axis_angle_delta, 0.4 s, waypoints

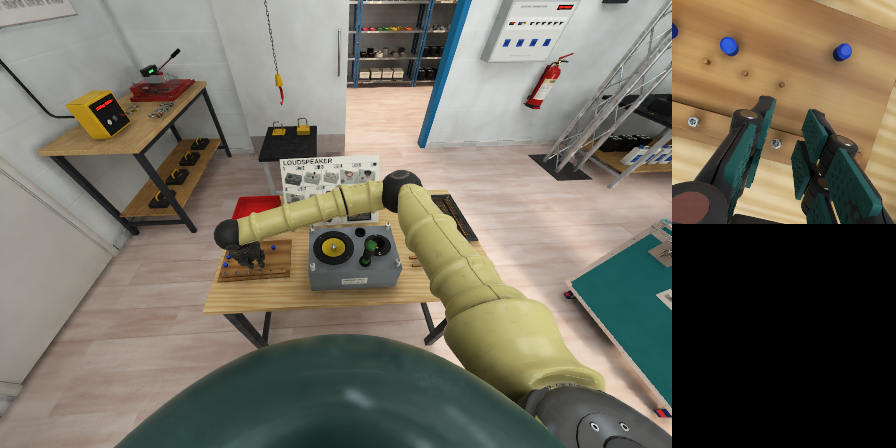R 606 247 70, 26 -1 -97, 1 -100 1, 27. Base. Head -5 48. Camera 129 -7 776, 67 -6 -74, -9 -100 0

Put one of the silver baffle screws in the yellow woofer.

position: 0.0 -0.1 -0.4; rotation: 0.07 0.02 -1.00 0.2
head: 0.1 0.0
